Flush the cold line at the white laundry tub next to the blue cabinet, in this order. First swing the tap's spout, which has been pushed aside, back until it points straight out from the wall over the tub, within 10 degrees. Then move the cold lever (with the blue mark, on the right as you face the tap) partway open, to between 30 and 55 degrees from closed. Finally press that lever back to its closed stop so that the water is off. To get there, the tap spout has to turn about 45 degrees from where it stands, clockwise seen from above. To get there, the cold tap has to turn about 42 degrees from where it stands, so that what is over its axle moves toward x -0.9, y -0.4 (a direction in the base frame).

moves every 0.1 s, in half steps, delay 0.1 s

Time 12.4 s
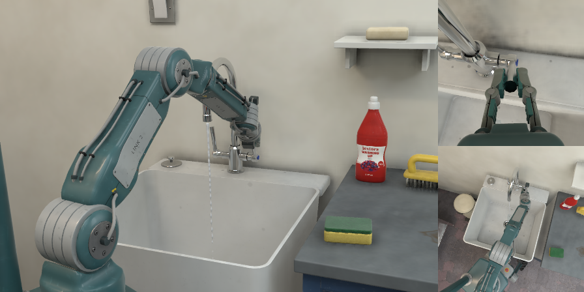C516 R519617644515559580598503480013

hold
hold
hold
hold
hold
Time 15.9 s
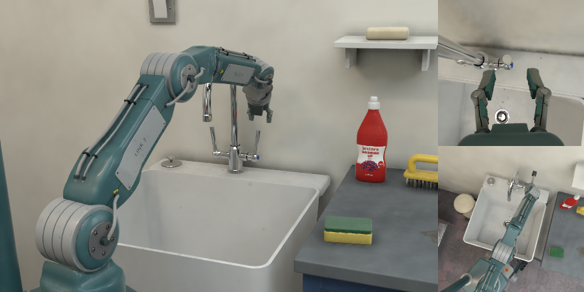C516 R525597643508575565597510477039

R509448417497492490500
R510454419497492492500
R508460425497494494500
R509464433
R508470441498498498500
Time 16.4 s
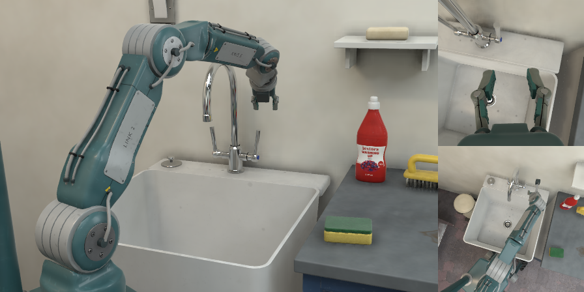C516 R527584622509576564599501484039

R507476449
R506480457
R504482465
R502488480
hold
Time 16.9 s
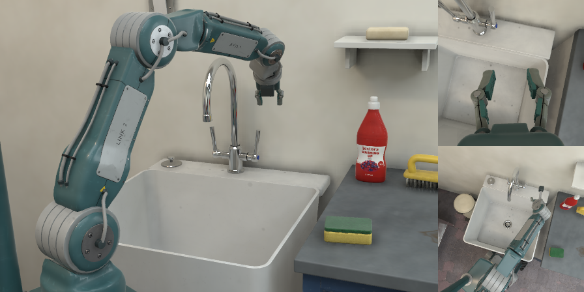C516 R529579609509576564599500485039

hold
hold
hold
hold
hold
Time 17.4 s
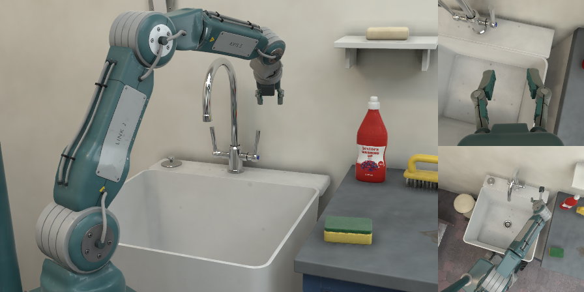C516 R529578609509577564599500485039

hold
hold
hold
hold
hold
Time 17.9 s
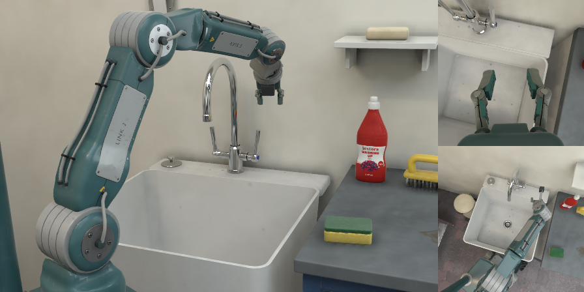C516 R529578609509577564599500485039

hold
hold
hold
hold
hold
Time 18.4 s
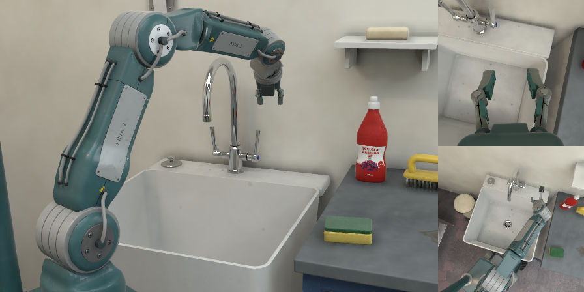C516 R529578609509577564599500485039

hold
hold
hold
hold
hold
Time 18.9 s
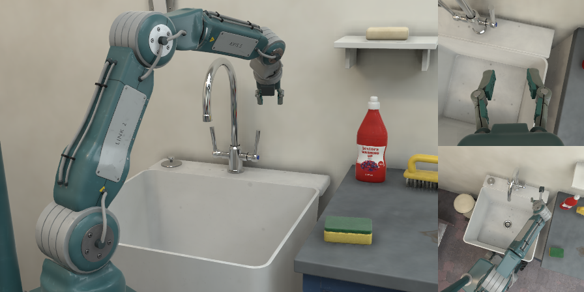C516 R529578609509577564599500485039

done
